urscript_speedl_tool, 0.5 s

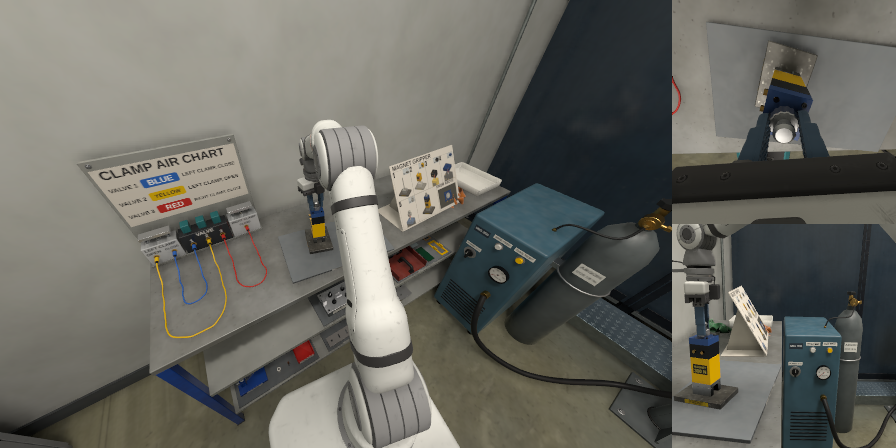R -76 525 702, 0 100 0, 82 0 57, 30. Camera 727, 0 66 75, 100 0 0

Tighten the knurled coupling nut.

speedl(in_tool([0.000, 0.001, -0.002, 0.01, 0.01, -1.95]), a=5)
rq_move(160)
